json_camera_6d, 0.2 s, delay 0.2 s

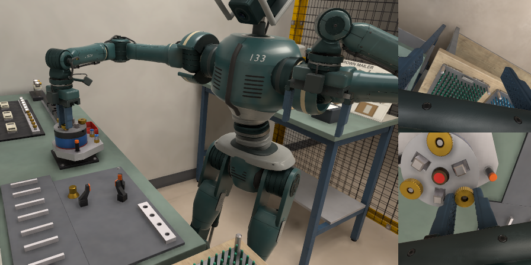R -438 -30 1055, -6 92 38, 82 27 -51, 26. L 249 -21 713, -6 92 38, 76 29 -58, 110. Base. Camera 536, 6 -92 -38
{"right": {"position": [-0.438, -0.030, 1.055], "rotation": [0.573, -0.275, 0.772, 0.817, 0.266, -0.511], "gripper": 0.026}, "left": {"position": [0.249, -0.021, 0.713], "rotation": [0.642, -0.251, 0.724, 0.764, 0.290, -0.577], "gripper": 0.110}, "base": [0.000, 0.000, 0.000]}

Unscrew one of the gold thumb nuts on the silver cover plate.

{"right": {"position": [-0.438, -0.030, 1.055], "rotation": [0.761, -0.199, 0.618, 0.646, 0.328, -0.690], "gripper": 0.041}, "left": {"position": [0.249, -0.021, 0.713], "rotation": [0.642, -0.251, 0.724, 0.764, 0.290, -0.577], "gripper": 0.110}, "base": [0.000, 0.000, 0.000]}
